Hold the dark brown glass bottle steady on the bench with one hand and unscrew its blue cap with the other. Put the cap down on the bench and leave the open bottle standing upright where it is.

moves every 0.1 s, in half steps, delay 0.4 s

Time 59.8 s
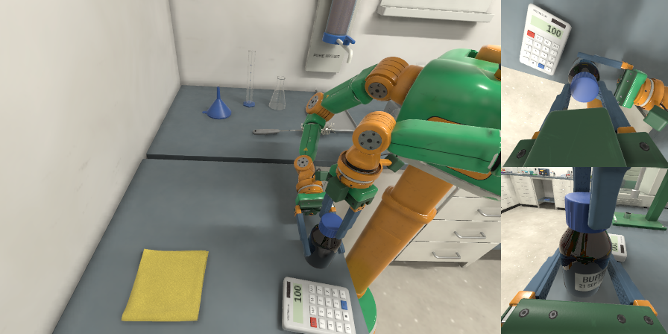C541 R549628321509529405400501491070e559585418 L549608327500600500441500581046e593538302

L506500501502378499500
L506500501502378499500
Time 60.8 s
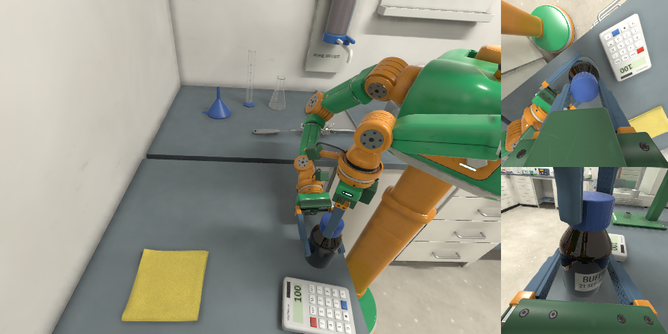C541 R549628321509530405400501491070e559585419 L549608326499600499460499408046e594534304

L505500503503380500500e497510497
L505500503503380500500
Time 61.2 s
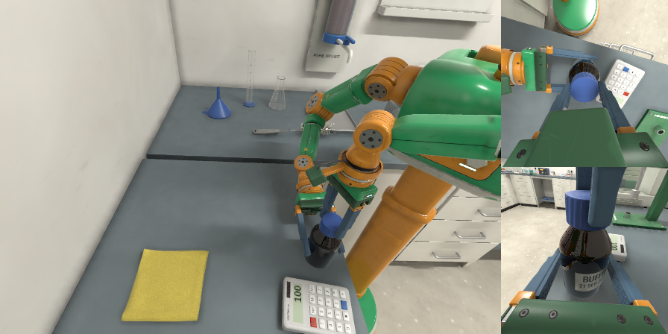C541 R549628321509529405400500491070e560585419 L549608326499600498555499416046e593534304

L503500503503380500500
L503500503503382500500
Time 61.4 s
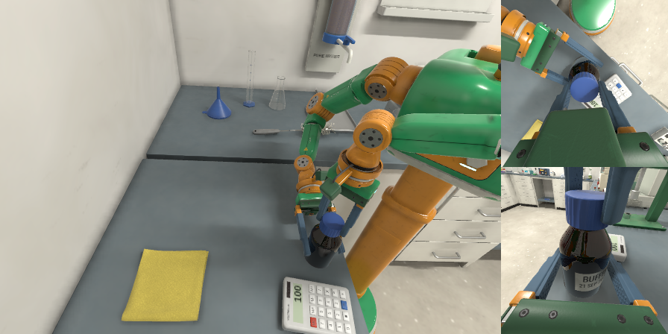C541 R549628321509529405400500490070e560585419 L549608326500600498585499447046e593534304

L503500503501396502500
L503500503501414502514e498502501
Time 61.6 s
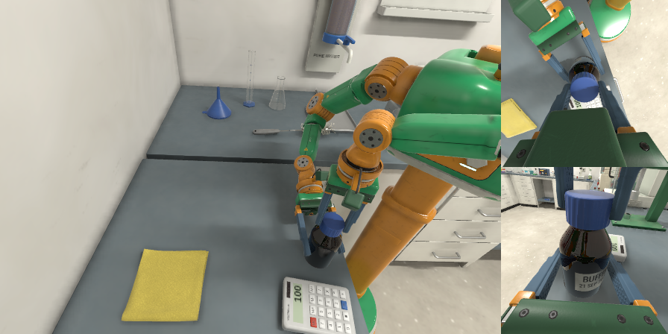C541 R549628321509529405400499491070e560585419 L549607326500600499599500489046e593534303

L503500503501450502511
hold
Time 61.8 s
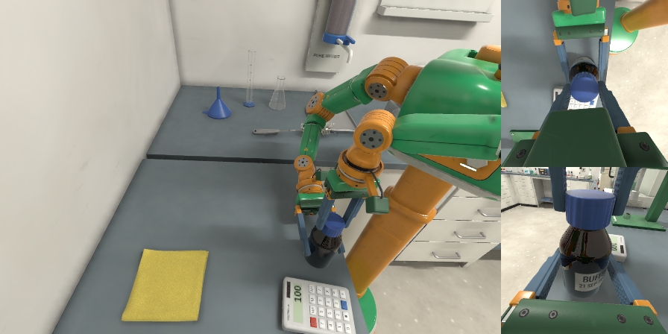C541 R549628321509529405400500491070e560585419 L549607326500600499595500532046e593533304

hold
L503500500500500500500
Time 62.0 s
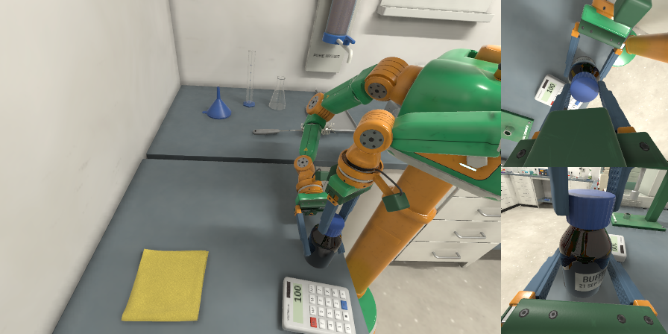C541 R549628321509529405400500491070e560585418 L549607326500600499577500564046e594533305

hold
hold
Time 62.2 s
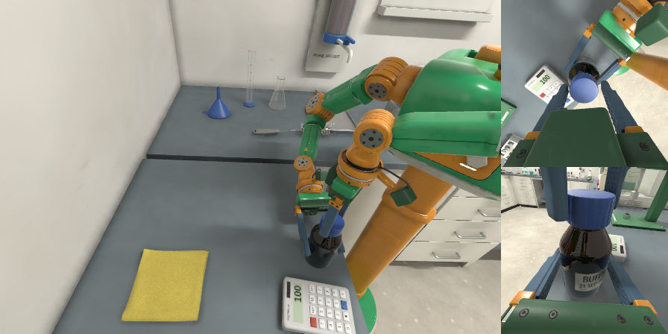C541 R549628321509529405400500491070e560585418 L549608327500600500567500574057e594533304

R503500500 L504498499501534502500
R503502500 L504498499501570502500
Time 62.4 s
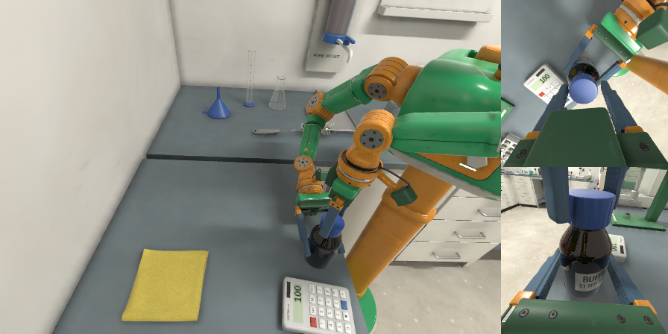C541 R549628321509529405400500491070e560585418 L549608327500600500567500574057e593533305

R503504500 L504500499500598500500
L504500499500612500500
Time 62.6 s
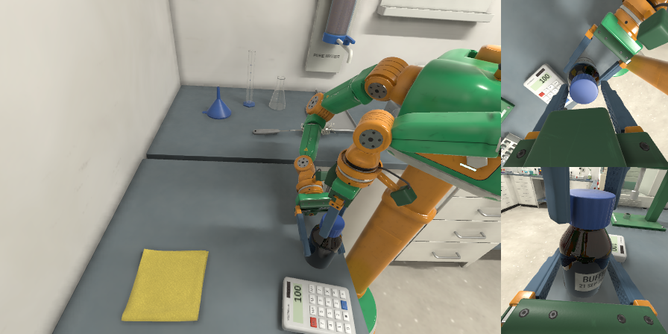C541 R549628321509529405400500491070e560585418 L549608327500600500567500575057e593533305

R503506500 L503500500500616500500
L503500500500618500500
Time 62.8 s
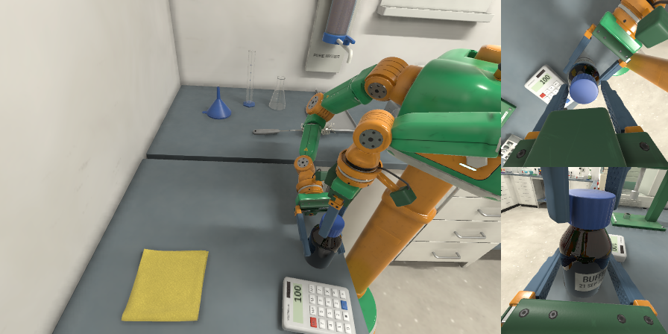C541 R549628321509529405400500491070e560585418 L549607327500600500573500568057e594533304

L503500500500620500500
L502500499500620503500
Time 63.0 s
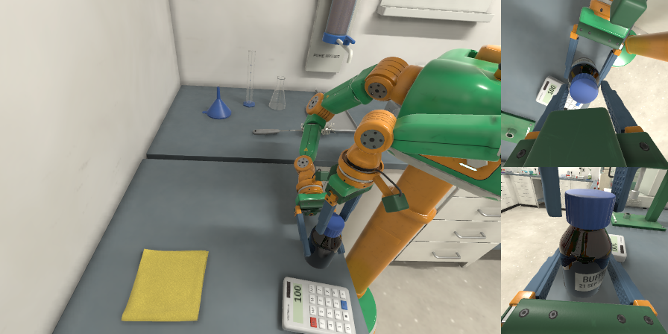C541 R549628321509529405400500491070e560585418 L549607327500600500596500529057e593535303

L502500499501618502500
L503500500500618500500
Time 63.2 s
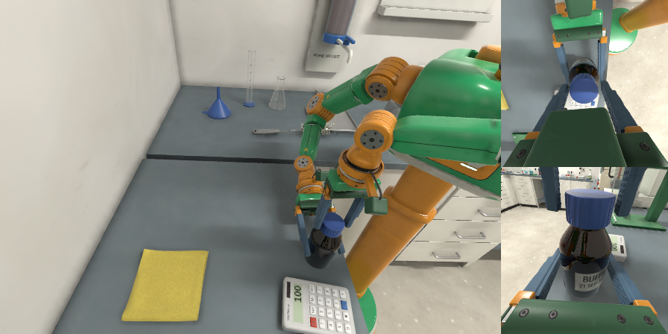C541 R549628321509529405400500491070e560585418 L549607327500600500600500498057e593536303

L503500500500604500500
L503500500500586500460
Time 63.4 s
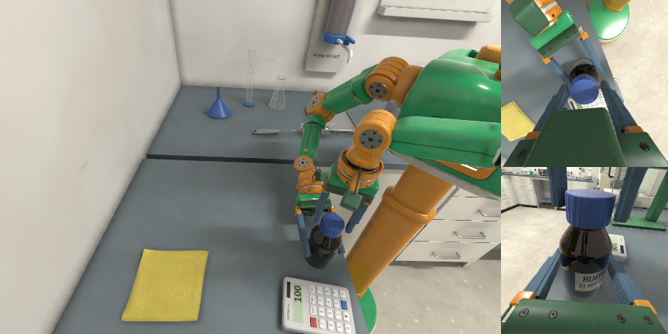C541 R549628321509529405400500491070e560585418 L549607327501600500589500455057e593537302

L503500500501550502460
L500500503501518502460
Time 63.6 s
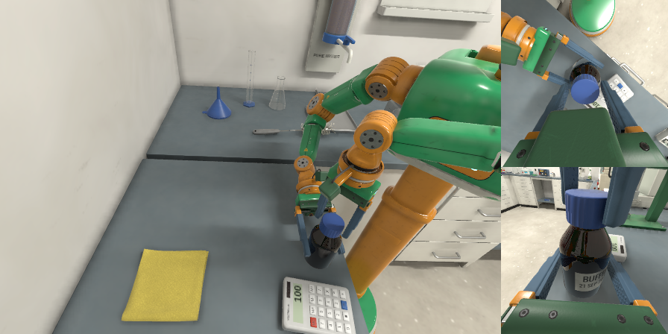C541 R549628321509529405400500491070e560585418 L549607326500600500553500415057e593539301

L500500503501502502490
L500500503501494502490
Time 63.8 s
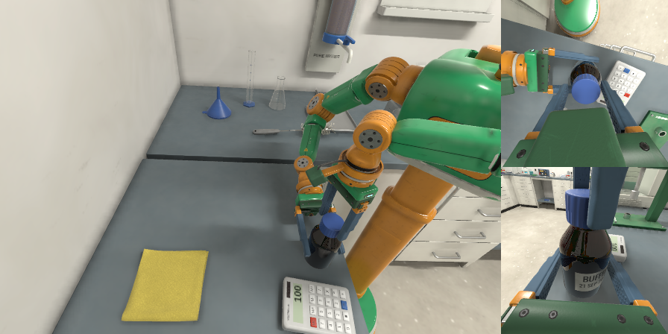C541 R549628321509529405400500491070e560585418 L549607327500600500526500403057e593539301

L500500503501466502490
L500500503501434502500
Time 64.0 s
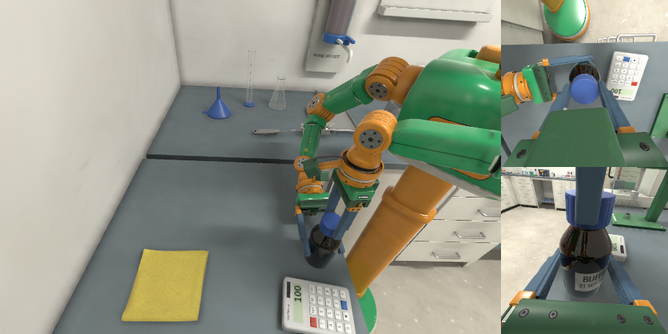C541 R549628321509529405400500491070e560585418 L549607326500600499505499400046e593540301

L500500503501406502500
L501500502501388502500
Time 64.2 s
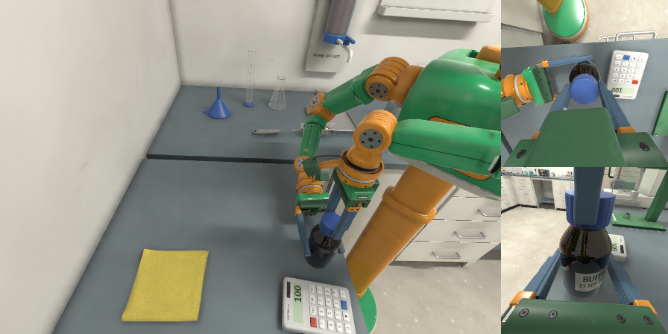C541 R549628321509529405400500491069e560585418 L549607326500600499504499400046e593540301

L501498502500382500500
L501498502500380500500
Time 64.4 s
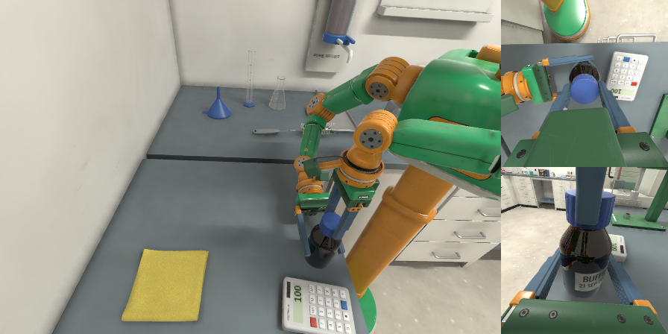C541 R549628321509529405400500491069e560585418 L549607326500600500520499402046e593539301

L501498502500384500500
L503498500500384500500
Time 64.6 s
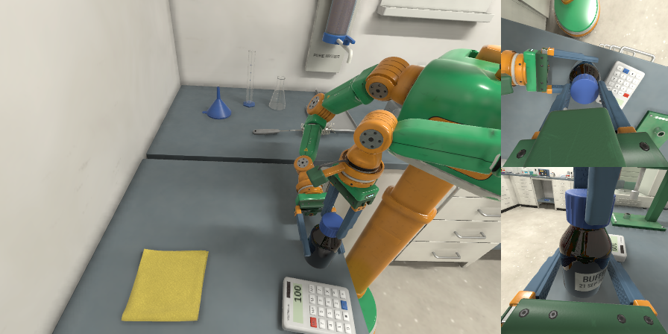C541 R549628321509529405400500491069e560585418 L549607327500600500553500415046e593539301

L503496500500382500500
L504494499499386498500
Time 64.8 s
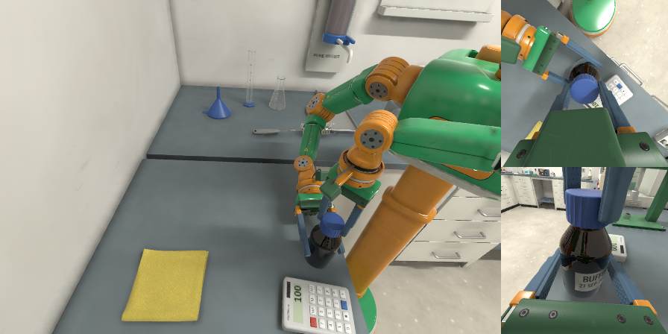C541 R549628321509529405400500491069e560585418 L549607327500600500578500437046e593538302

L504494499499398498500
L504492499500416500500
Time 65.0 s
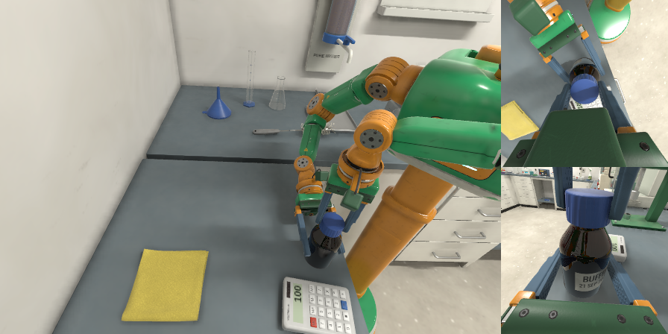C541 R549628321509529405400500491069e560585418 L549607327500600500599500486046e593536302

L506496501500450500500
hold
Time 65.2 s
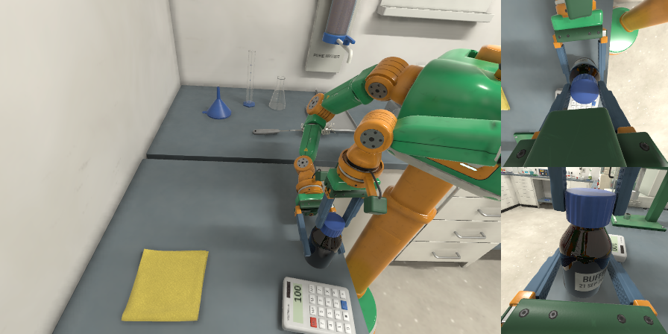C541 R549628321509529405400500490069e560585418 L549607327499600500598501518046e593536302

hold
hold
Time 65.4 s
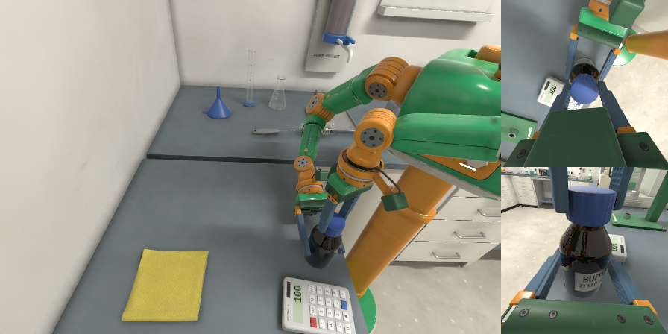C541 R549628321509529405400500490069e560585418 L549606327500600500580501560046e594534303

L506488501
R502504499 L506474501
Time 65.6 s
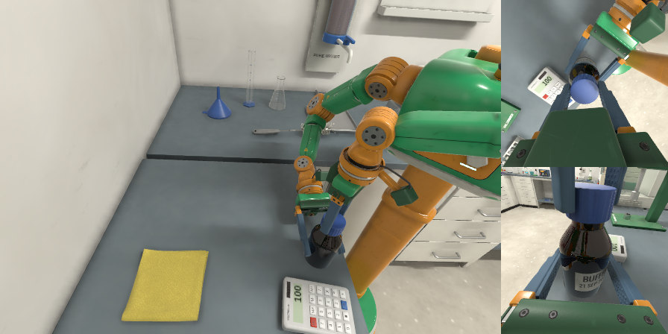C541 R549628321509529405400500490069e560585418 L549606327499600500570501571046e594533304

R502498499 L504460502
R500488500 L504450502
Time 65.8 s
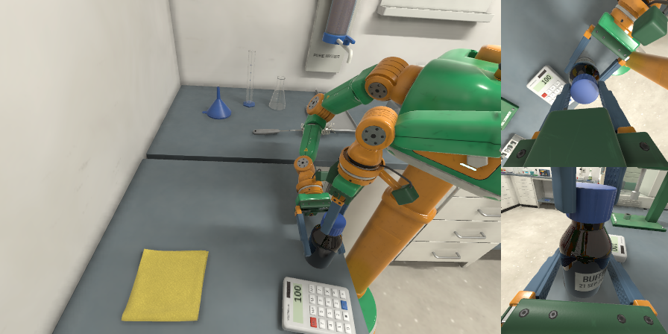C541 R549628321509529405400500490069e560585418 L549606327499600500570501571046e594533304

R501470502 L503440500
R504456502 L506436501
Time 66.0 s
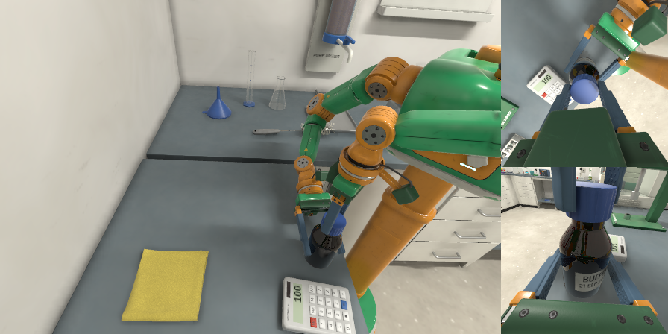C541 R549628321509529405400500490069e560585418 L549604327499600500570501571046e594532304

R506450501 L506448501
R506456501 L506466501
